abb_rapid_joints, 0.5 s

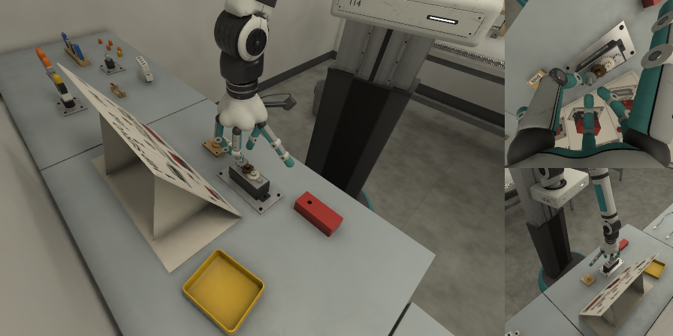R joints 14 45 113 0 22 -3, 511 -115 929, 0 0 -100, 98 -19 0, 29, tips 0 -22 147, 113 -37 129, 13 18 147, -13 18 147, -113 -37 129. Torso joints 853. Base. Camera 862 157 1334, -57 -39 -73, -59 81 3
MoveAbsJ [14.4,45.0,113.0,-0.1,22.0,-3.4], vmax, fine, tool0;
g_MoveTo 28.9;
Set_thumb [0.0,-22.3,146.8];
Set_index [112.8,-36.8,129.1];
Set_middle [13.4,18.3,146.7];
Set_ring [-13.2,18.1,146.6];
Set_little [-112.8,-36.8,129.1];
Set_torso [852.6];
Set_base [0.0,0.0,0.0];

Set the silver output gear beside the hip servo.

MoveAbsJ [14.3,47.8,111.8,-0.1,20.4,-3.3], vmax, fine, tool0;
g_MoveTo 8.4;
Set_thumb [0.0,-9.1,141.3];
Set_index [110.5,-35.6,131.5];
Set_middle [6.7,8.7,141.8];
Set_ring [-6.4,8.5,141.8];
Set_little [-110.5,-35.6,131.5];
Set_base [0.1,0.0,0.0];
